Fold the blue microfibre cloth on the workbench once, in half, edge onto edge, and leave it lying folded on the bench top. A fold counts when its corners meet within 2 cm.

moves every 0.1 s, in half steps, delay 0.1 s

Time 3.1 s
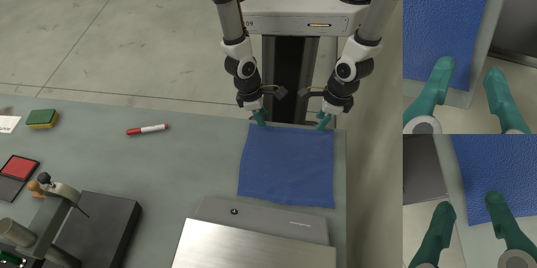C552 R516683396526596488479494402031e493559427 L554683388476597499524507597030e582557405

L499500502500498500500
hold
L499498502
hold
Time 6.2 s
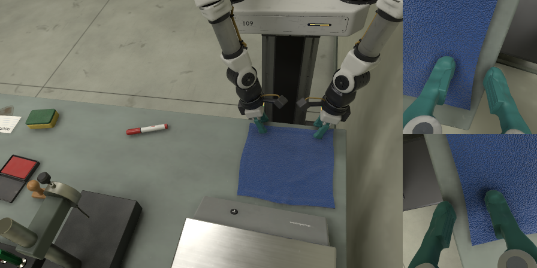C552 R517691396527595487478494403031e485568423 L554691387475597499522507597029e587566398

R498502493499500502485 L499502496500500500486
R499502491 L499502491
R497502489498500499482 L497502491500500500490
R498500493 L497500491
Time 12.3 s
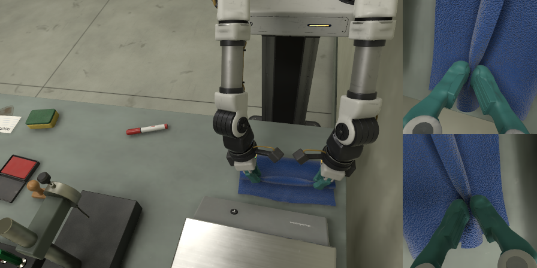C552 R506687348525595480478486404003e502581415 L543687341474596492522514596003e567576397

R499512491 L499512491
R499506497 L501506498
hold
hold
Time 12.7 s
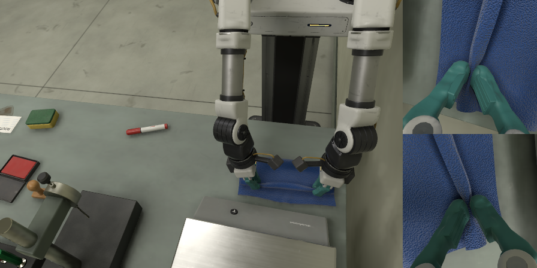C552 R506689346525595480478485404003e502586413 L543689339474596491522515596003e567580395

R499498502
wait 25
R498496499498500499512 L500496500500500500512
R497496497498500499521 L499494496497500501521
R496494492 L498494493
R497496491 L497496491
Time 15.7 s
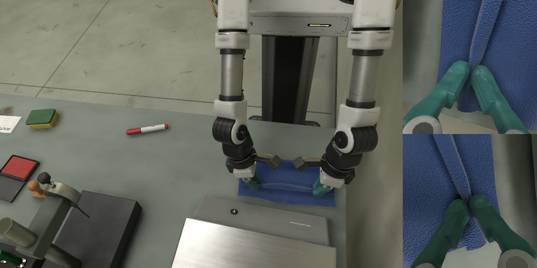C552 R505689346525594479478484404006e502586413 L543689338474596490522516596003e567580395

R498492493 L498494493
R499488497 L499488496
R498478499 L499478497
R498468499 L500468500
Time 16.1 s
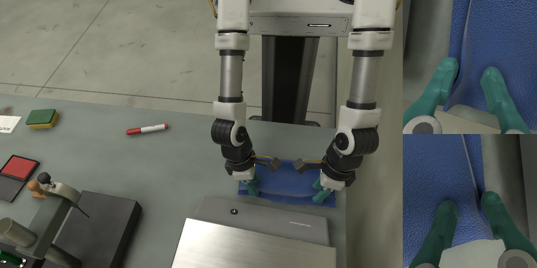C552 R505688344525594479478484404024e502586413 L542688336473596490522516596024e567581395

R498450506 L502450507
R499434516500500500517 L506434514500502500516
R501422538 L514420534
R500416559500500500536 L523416553502500501536
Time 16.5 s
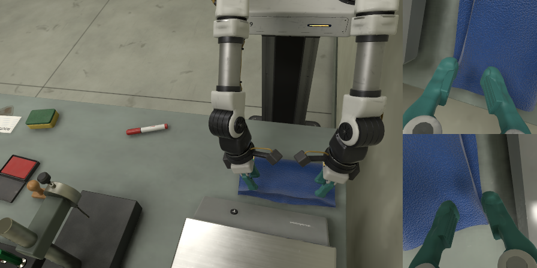C552 R504679344525594479478484404024e502578415 L543679337473596490522517596024e567573398

R501422578 L532424571
R503434591500500500540 L537434583503500499540
R504448602502498501534 L539446594501500498527
R504458606503498499500 L540458599
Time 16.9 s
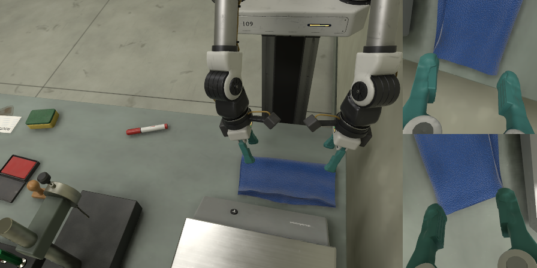C552 R505663359525594477477483404062e502559426 L549663350473596490522516596065e572556408

R506468609503500499500 L540470601
R509478605 L536478597
R508486588 L530486585
R507492565 L520492563
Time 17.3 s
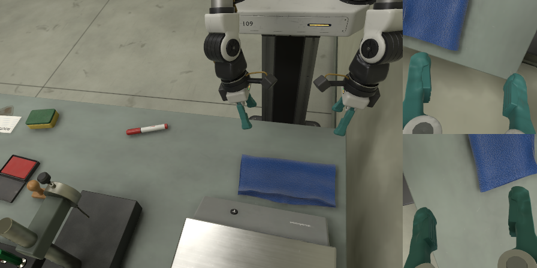C552 R506656380525594477478483404072e501545440 L557656370474596489522517596072e578543422

R503498537 L512498535
R502500515 L504500514
hold
R501500503 L499498502
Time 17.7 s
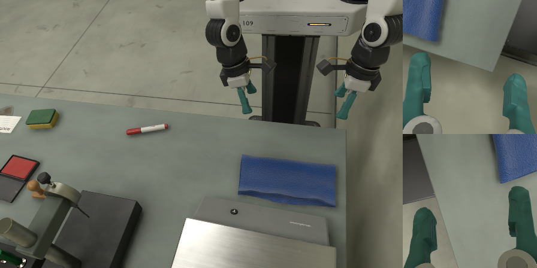C552 R507655389525594478478484404072e500542445 L560655378474596489522517596072e581540427

hold
hold
hold
hold
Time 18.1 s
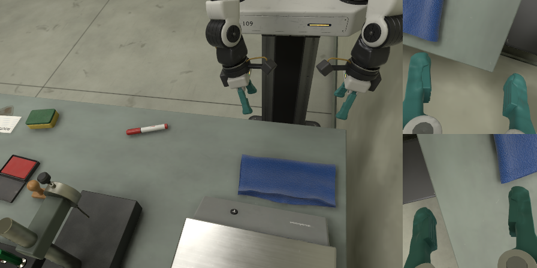C552 R507655389525594479478484404072e500542445 L560655378474596490522516596072e580540427

hold
hold
hold
hold
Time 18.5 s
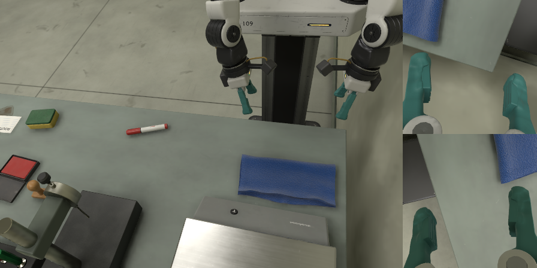C552 R507655389525594479478484404072e500542445 L560655378474596490522516596072e580540427

hold
hold
hold
hold
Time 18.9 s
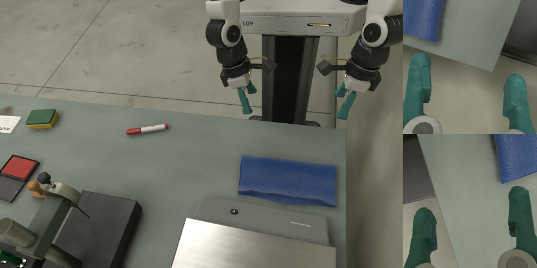C552 R507655389525594479478484404072e500542445 L560655378474596490522516596072e580540427

done
